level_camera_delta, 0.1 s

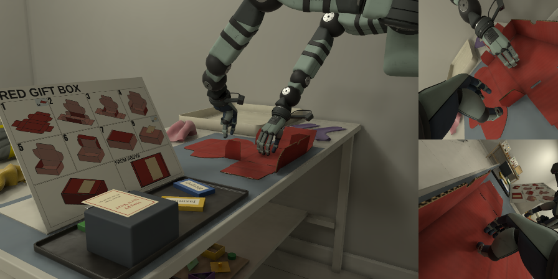R 207 329 1219, -9 100 3, -66 -3 -75, 27, tips 13 24 102, 17 61 104, 3 67 105, -10 68 102. L 63 258 1173, -3 100 1, -43 0 -90, 22, tips 12 -15 104, 13 -63 105, 6 -36 63, -8 -34 56. Base. Camera 1123, 0 23 97, 100 -1 0

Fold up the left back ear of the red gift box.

R506517504502500498515t499489502i501506501m500500501r500500500 L501521504501513502492t500494500i500505500m500500500r501500500 B500500500
